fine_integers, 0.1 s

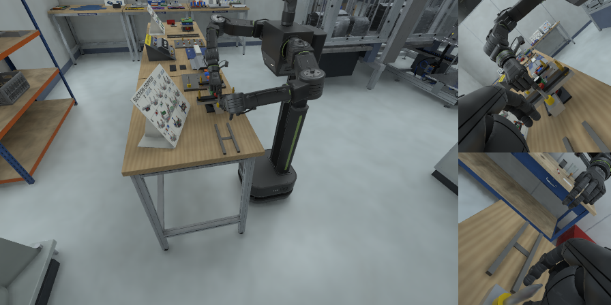R 446 114 1036, -2 1 -100, 4 100 1, 7, tips 7 26 104, 19 52 106, 5 38 59, -8 35 52, -18 34 47. L 445 355 1070, -1 -34 -94, 0 94 -34, 52, tips 13 -7 105, 20 -71 106, 6 -72 105, -9 -34 55, -18 -33 50. Base. Camera 655 1177 1595, -19 -71 -67, -97 23 2
44619,11399,103635,-628,-31213,-128,668,700,2573,10444,1890,5203,10563,536,3799,5895,-832,3516,5222,-1823,3399,4732,44527,35538,106995,63,-30884,5431,5194,1262,-701,10471,1971,-7144,10560,579,-7166,10539,-878,-3419,5546,-1760,-3303,4978,0,0,0

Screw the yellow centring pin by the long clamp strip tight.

44612,11392,103640,-630,-31213,-130,0,358,3236,10390,2239,4542,10511,536,3792,5807,-832,3516,5183,-1808,3398,4736,44533,35514,107000,65,-30887,5422,5211,1272,-665,10470,1970,-7162,10560,578,-7183,10541,-879,-3424,5551,-1740,-3302,4985,-4,-5,-4
